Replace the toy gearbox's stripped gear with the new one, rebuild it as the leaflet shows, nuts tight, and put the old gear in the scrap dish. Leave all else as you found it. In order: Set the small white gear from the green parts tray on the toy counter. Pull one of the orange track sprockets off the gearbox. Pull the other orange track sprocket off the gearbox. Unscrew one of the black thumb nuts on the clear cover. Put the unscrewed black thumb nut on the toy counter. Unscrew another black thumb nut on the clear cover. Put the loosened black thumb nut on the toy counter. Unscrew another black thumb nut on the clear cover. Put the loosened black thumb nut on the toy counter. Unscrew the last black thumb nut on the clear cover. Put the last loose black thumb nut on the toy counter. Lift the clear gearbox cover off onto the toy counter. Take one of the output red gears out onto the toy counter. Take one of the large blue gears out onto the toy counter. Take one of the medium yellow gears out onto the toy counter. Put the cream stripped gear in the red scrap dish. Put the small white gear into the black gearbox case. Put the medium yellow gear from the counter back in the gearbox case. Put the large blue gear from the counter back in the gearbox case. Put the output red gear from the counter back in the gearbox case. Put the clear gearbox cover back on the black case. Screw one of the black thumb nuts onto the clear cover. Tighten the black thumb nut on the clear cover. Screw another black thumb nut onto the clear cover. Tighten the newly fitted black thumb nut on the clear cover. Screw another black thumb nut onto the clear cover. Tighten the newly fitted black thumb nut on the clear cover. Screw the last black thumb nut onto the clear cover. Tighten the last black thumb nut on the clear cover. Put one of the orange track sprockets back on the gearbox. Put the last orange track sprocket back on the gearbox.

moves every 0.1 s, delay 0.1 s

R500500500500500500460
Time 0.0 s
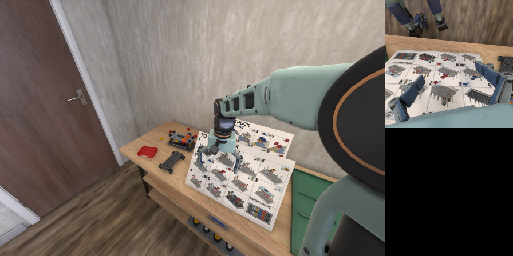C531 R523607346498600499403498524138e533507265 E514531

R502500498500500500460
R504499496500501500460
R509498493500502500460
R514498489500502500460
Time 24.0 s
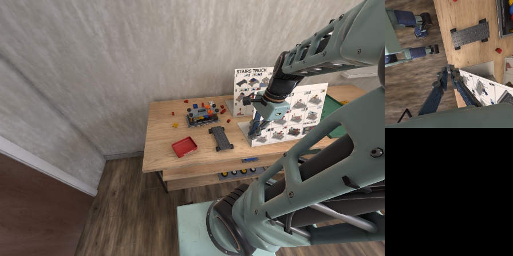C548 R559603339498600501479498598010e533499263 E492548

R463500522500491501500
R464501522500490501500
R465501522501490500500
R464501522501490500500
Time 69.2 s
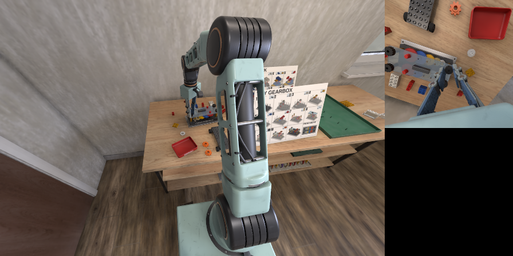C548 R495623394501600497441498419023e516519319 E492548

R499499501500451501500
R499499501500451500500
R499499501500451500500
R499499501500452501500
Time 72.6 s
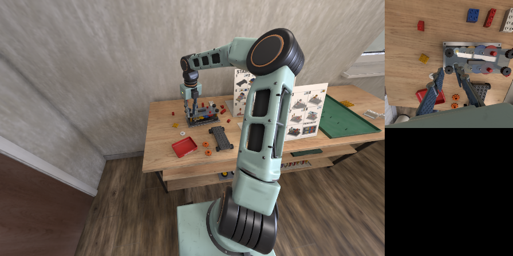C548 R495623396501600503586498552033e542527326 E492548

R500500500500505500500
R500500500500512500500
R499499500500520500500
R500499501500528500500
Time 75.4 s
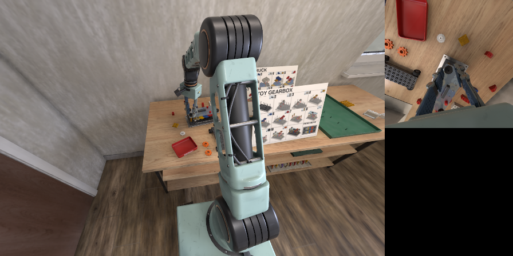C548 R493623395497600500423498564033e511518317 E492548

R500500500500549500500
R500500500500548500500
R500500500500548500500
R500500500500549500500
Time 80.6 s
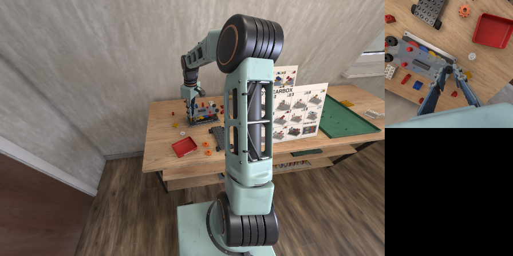C548 R495623394501600497455498411023e522519320 E492548

R499500501500450500500e515504505
R499500501500452500500
R499500501500450501500
R499500501500450501500
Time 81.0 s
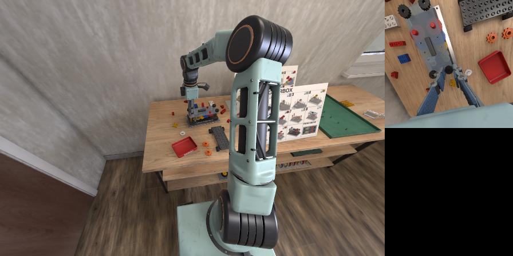C548 R496623395503600499528498404023e528521322 E492548

R499500501500451501500
R499500501500451500500
R499500501500452500500
R499500501500453500500
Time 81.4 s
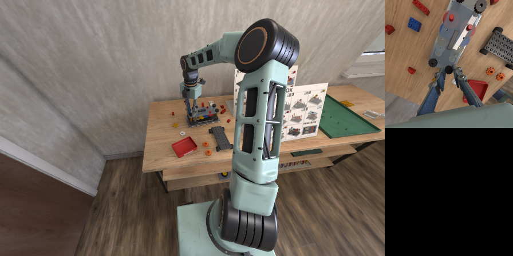C548 R496623396503600501586498450023e534523323 E492548

R499500501500459500500
R500499501500466500500
R500499500500476500500
R500499500500485500500
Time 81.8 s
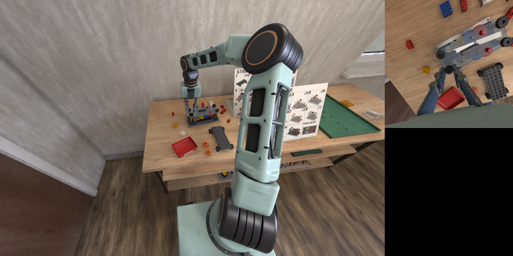C548 R495623396502600502599498510023e538525325 E492548

R500499500500493500500
hold
hold
R500499500500500500514
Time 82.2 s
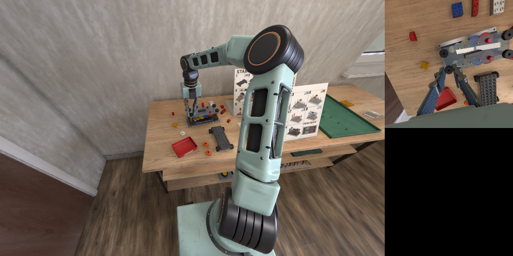C548 R495623396502600502597498524023e540525325 E492548

R500499500500500500510
hold
hold
hold
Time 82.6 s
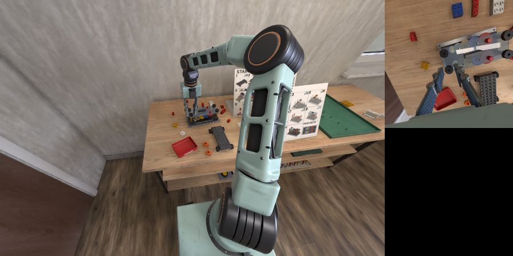C548 R495622396502600502597498524034e540525325 E492548

hold
R500501500500505500500
R500500500500511500500
R500500500500520500500
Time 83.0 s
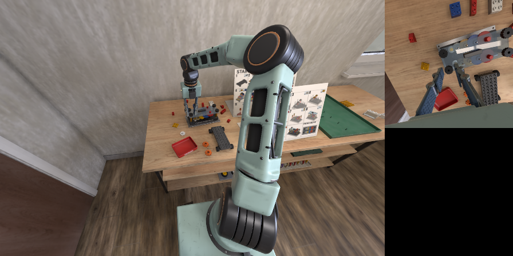C548 R495623396502600502598498519033e539525325 E492548

R500500500500529500500
R500500501500538500500
R500500501500544500500
R500500500500547500500
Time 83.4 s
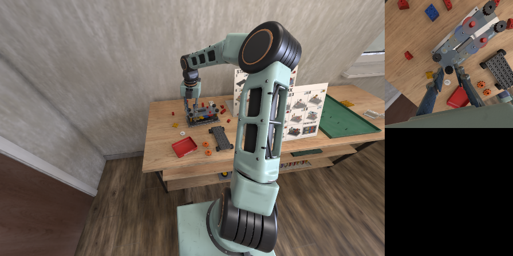C548 R496623396502600501595498470033e536524324 E492548

R499500499500548500500
R499500499500549500500
R500500500500548500500
R501500500500549500500
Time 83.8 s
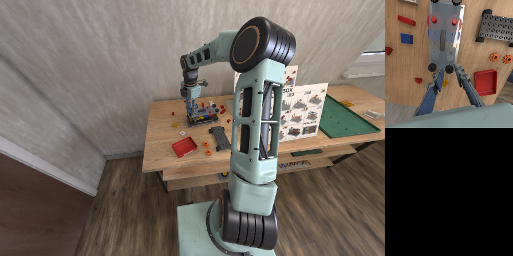C548 R496623395502600499550498413033e530521322 E492548

R500500500500549500500
R500500500500548500500
R500500500500548500500
R500500500500548500500
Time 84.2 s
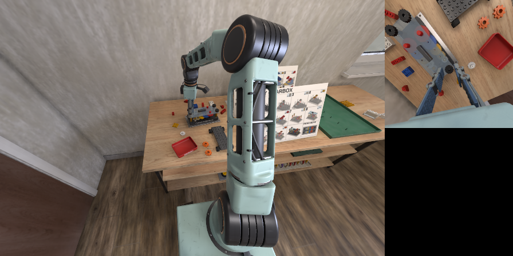C548 R495623395501600498477498403033e525520321 E492548

R500500500500549500500
R500500500500549500500
R500500500500549500500
R500500500500548500500
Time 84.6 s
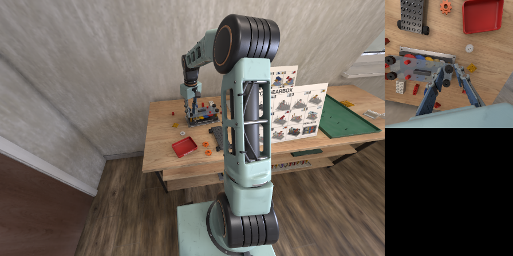C548 R495623394499600498417498444033e520519319 E492548

R500501500500549500500
R500501499500549500500
R500500500500549500500
R500500500500549500500e493500499
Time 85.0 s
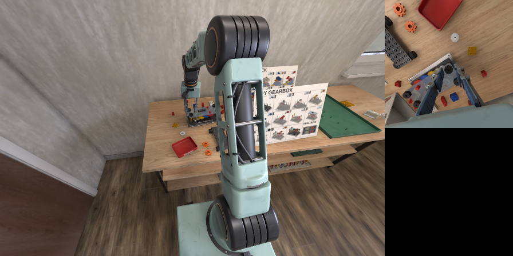C548 R494623394498600499401498516033e515518318 E492548

R500500500500549500500
R500500500500550500500
R499500500500548500500
R500500500500548500500
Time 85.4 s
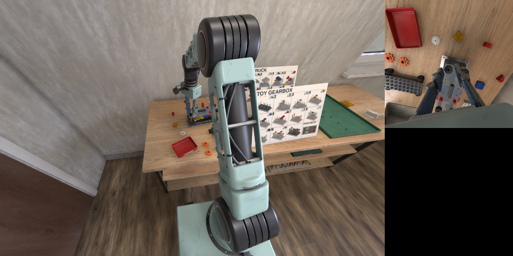C548 R493623395497600501439498579033e511518317 E492548

R500500500500549500500
R500500500500548500500
R500500500500549500500
R500500500500549500500
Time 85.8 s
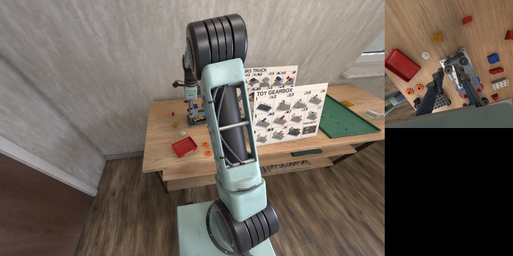C548 R494623396498600502509498600033e506519316 E492548

R500500500500549500500
R500500500500547500500
R500500499500546500500
R500500499500540500500
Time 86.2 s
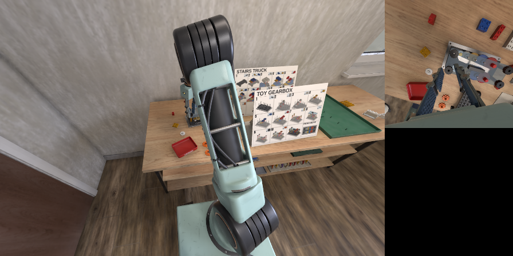C548 R494623397500600503574498567033e501520315 E492548

R500500500500534500500
R500501500500523500500
R500501500500514500500
R500500501500507499500
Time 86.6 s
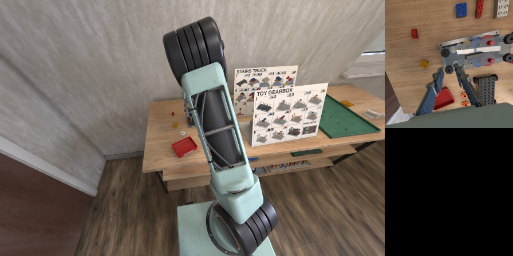C548 R495623396501600502596499528033e497520314 E492548

hold
R500500500500500500500
hold
R500500500500500500477
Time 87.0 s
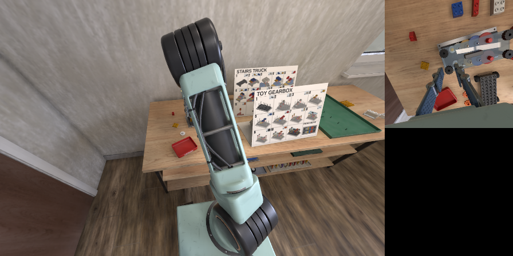C548 R495623396502600502597498524033e496521314 E492548

hold
hold
hold
hold
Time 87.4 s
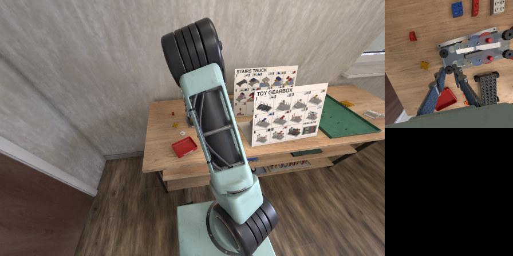C548 R495623396502600502597498524023e496521314 E492548

hold
R500500500500495500500
R500500500500488500500
R500500500500479500500
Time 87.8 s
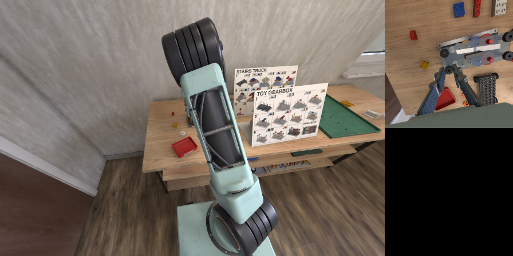C548 R495623396501600502596498530023e496521314 E492548

R500500500500471500500
R500500500500463500500
R500500500500456500500
R500500500500452500500
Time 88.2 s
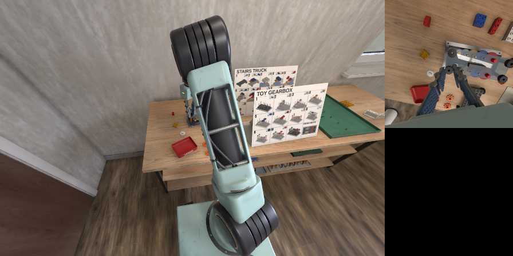C548 R494623396500600503570498571023e500520314 E492548

R500500500500452500500
R500500500500451500500
R500500500500451500500
R500500501500452500500
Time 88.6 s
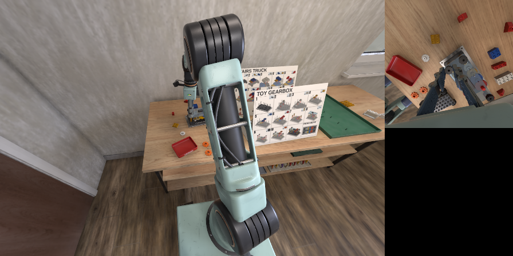C548 R493623396499600502504498600023e505519315 E492548

R500500501500451500500
R500500501500452500500
R500500501500451500500
R500500501500450500500
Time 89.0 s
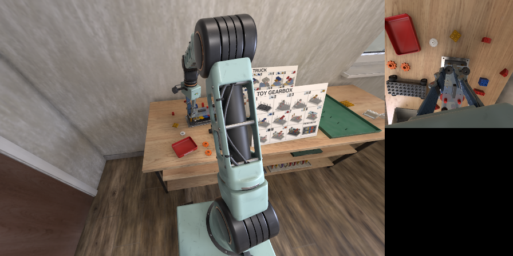C548 R493623395498600500434498575023e509518316 E492548

R500500502500451500500
R500500502500451500500
R500500502500451500500
R500500502500452500500
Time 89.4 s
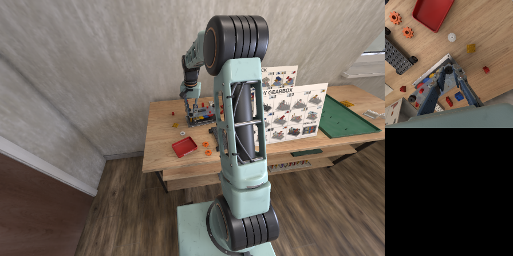C548 R494623394498600499401498510023e514518318 E492548

R500500502500451500500
R500499502500450500500
R500499502500451500500
R499499501500451500500
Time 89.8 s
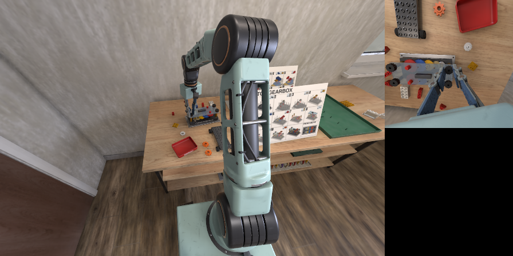C548 R495623394500600497421498439023e519519319 E492548

R499499501500451500500e514502504
R499499501500451501500
R499499501500452501500
R499499501500452500500
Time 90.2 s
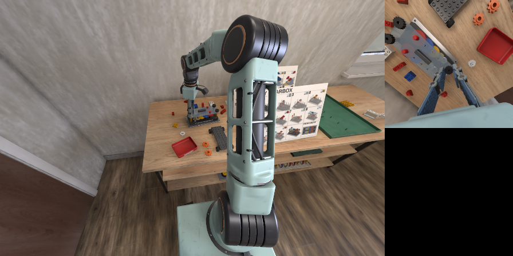C548 R496623394502600498484498401023e525520321 E492548

R499499501500451501500
R499499501500451501500
R499499501500451500500
R499499500500451500500
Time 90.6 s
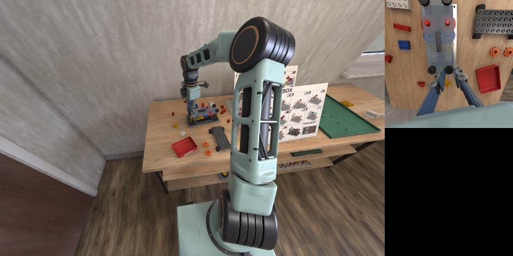C548 R496623395503600499555498416023e530521322 E492548

R499499500500450501500
R499499500500452501500
R499499500500454500500
R499499500500460500500
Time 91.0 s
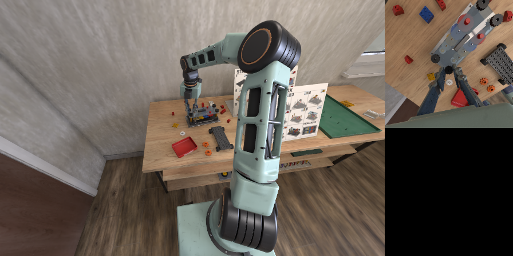C548 R495623396503600501597498476023e535523324 E492548

R499499500500467500500
R500499500500476500500
R500499500500485500500
R500499500500493500500
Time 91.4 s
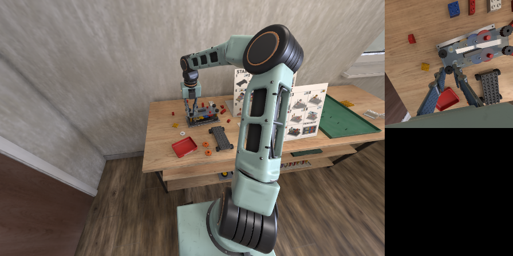C548 R495623396502600502598498521023e539525325 E492548

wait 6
R500498500
hold
hold
R500498500500500500514
R500498500500500500510
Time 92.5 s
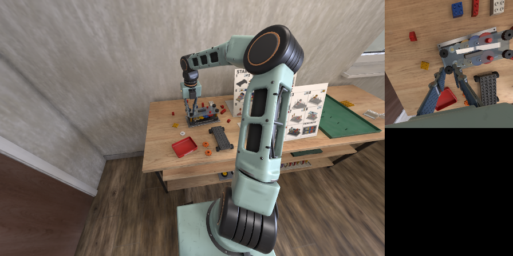C548 R495623396502600502597498524023e539525325 E492548

hold
hold
hold
hold
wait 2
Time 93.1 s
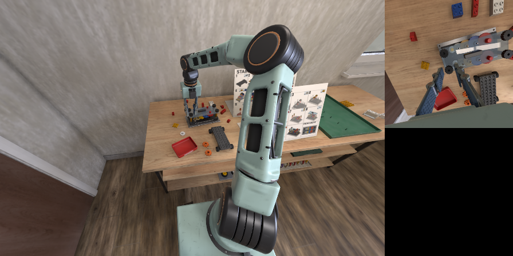C548 R495622396502600502597498524033e539525325 E492548

R500501500
hold
R500501500
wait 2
R500500500500505500500
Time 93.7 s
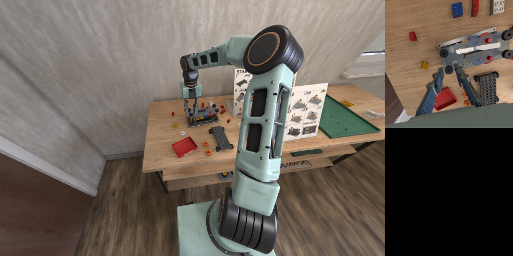C548 R495623396502600502597498524033e539526325 E492548

R500500500500511500500
R500499500500520500500
R500499500500529500500
R500500500500538500500
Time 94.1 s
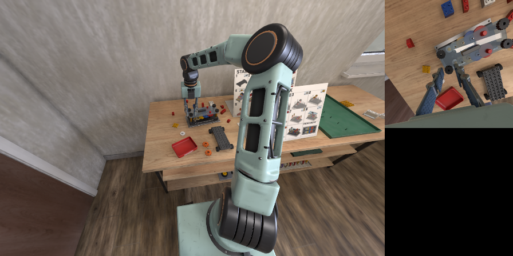C548 R495623396502600502600498501033e538525325 E492548

R500501500500545500500
R500500500500547500500
R500500500500548500500
R500500500500548500500
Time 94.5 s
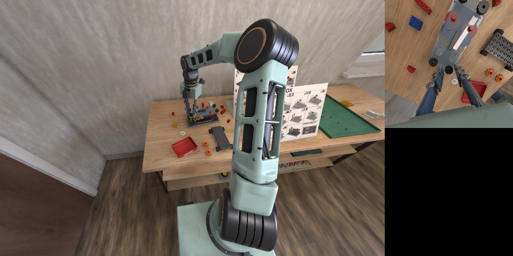C548 R496623396503600500578498438033e533522323 E492548

R500500500500549500500
R500500500500549500500
R500500500500549500500
R500500500500549500500
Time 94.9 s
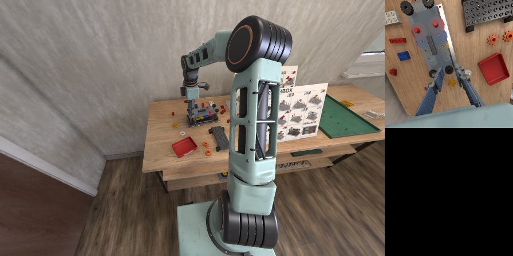C548 R496623395502600498515498401033e527521321 E492548

R499500500500549500500
R499501500500549500500
R500501500500549500500e492499498
R501500500500549500500
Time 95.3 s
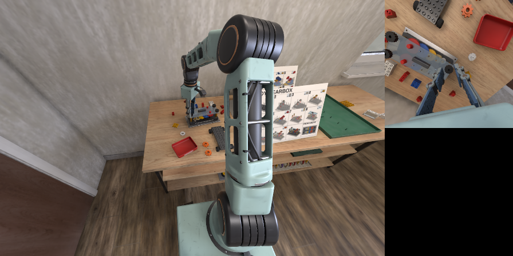C548 R495623394500600498443498418033e522519320 E492548

R501500500500549500500
R500500499500549500500
R500500500500549500500
R500500500500549500500
